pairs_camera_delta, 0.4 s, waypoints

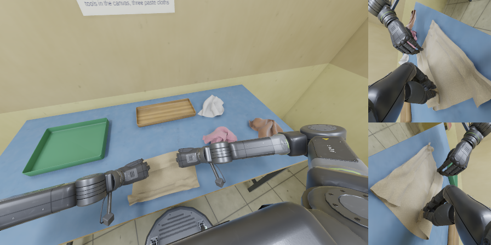R 0 182 605, -15 23 96, -97 17 -19, 0, tips 15 40 125, 22 52 126, 4 50 126, -13 47 122, -27 49 109. L -188 222 565, -14 23 96, -95 24 -19, 0, tips 14 -37 125, 22 -49 125, 4 -50 126, -12 -47 122, -28 -49 109. Base. Camera 600, 1 -67 -74

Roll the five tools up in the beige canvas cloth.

R: position x=+7 y=-2 z=+2 rotation rx=+0.0 ry=+0.3 rz=-0.1 grip=+23 thumb thumb_x=+0 thumb_y=-16 thumb_z=+0 index index_x=+0 index_y=+18 index_z=+1 middle middle_x=+0 middle_y=+17 middle_z=+0 ring ring_x=+0 ring_y=+22 ring_z=+0 little little_x=-2 little_y=+23 little_z=+1 | L: position x=-9 y=+2 z=-1 rotation rx=-0.2 ry=-0.3 rz=+0.1 grip=+22 thumb thumb_x=+1 thumb_y=+13 thumb_z=-1 index index_x=-1 index_y=-19 index_z=+1 middle middle_x=+0 middle_y=-17 middle_z=+0 ring ring_x=+0 ring_y=-20 ring_z=+0 little little_x=+0 little_y=-24 little_z=+1
